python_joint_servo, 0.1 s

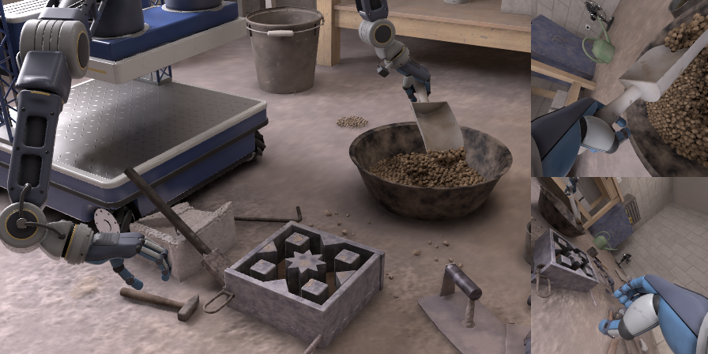R joints 56 99 -4 39 -109 -79 42, 648 -506 199, 36 31 -88, 67 58 47, 40, tips 12 13 104, 18 66 105, 3 66 105, -10 67 102. L joints 27 70 0 97 25 -27 -25, 687 419 214, -9 16 -98, -85 -53 -1, 0, tips 13 -37 101, 14 -55 105, 5 -29 62, -8 -27 57. Torso joints 79. Camera 1356 -1100 830, -54 71 -45, 80 59 -4
right.servo_j([0.978, 1.726, -0.069, 0.678, -1.899, -1.374, 0.741])
right.gripper.move(0.040)
right.move_thumb(0.012, 0.013, 0.104)
right.move_index(0.018, 0.066, 0.105)
right.move_middle(0.003, 0.066, 0.105)
right.move_ring(-0.010, 0.067, 0.102)
left.servo_j([0.471, 1.226, -0.004, 1.696, 0.437, -0.469, -0.436])
left.gripper.move(0.000)
left.move_thumb(0.013, -0.037, 0.101)
left.move_index(0.014, -0.055, 0.105)
left.move_middle(0.005, -0.029, 0.062)
left.move_ring(-0.008, -0.027, 0.057)
torso.move(0.079)

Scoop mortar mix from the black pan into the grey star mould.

right.servo_j([0.979, 1.729, -0.069, 0.673, -1.899, -1.375, 0.743])
right.move_thumb(0.012, 0.014, 0.104)
right.move_ring(-0.010, 0.066, 0.102)
left.servo_j([0.293, 1.174, -0.159, 1.710, 0.632, -0.389, -0.516])
left.move_thumb(0.014, -0.042, 0.100)
left.move_index(0.015, -0.048, 0.103)
left.move_middle(0.005, -0.034, 0.059)
left.move_ring(-0.008, -0.032, 0.052)
